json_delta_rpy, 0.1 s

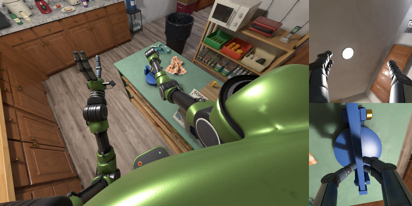R 761 -348 113, 10 12 -99, -25 96 9, 10, tips 0 -15 145, 12 11 146, -12 11 146. L 556 48 535, 61 -23 76, 72 -26 -65, 126, tips 0 75 145, 12 -74 147, -12 -74 147. Base. Camera 96 -30 818, 45 -22 -87, -43 -90 0

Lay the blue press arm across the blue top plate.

{"right": {"grip": 0.00}}
